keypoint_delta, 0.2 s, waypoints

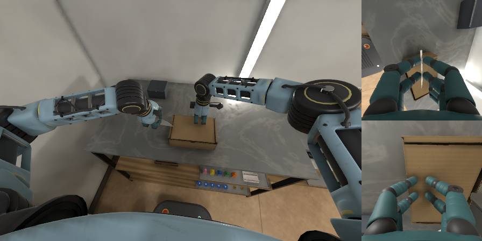R 95 521 400, 0 100 3, -9 3 -100, 15, tips 19 -15 131, 19 16 131, -19 15 131, -19 -15 131. L -107 428 334, 11 91 39, 24 -41 88, 3, tips 19 10 130, 19 -9 130, -19 -8 130, -19 10 131. Base. Head 7 53. Camera 616, 0 80 60, 100 0 0

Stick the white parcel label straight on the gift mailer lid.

R500504501499500496500500505t500500500i500498500m500501501r500500501 L500501501500500500500500500t500500500i500500499m500500500r500500500 B500500500 E501500
